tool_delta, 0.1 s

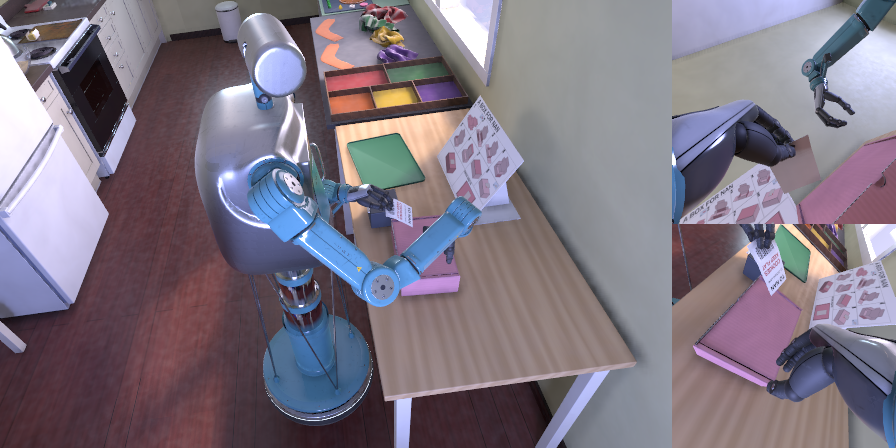R 233 991 855, -3 97 -24, 14 24 96, 27, tips 15 26 125, 21 67 125, 4 67 125. L 74 982 1061, 81 46 -35, -42 89 18, 0, tips 15 -44 124, 21 -53 125, 5 -55 125. Base. Camera 1166, -6 70 71, 100 9 0

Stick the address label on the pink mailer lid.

R500500500500500500501t500500500i500500501m500500500 L521474555499503501501t501486494i499511496m500505498
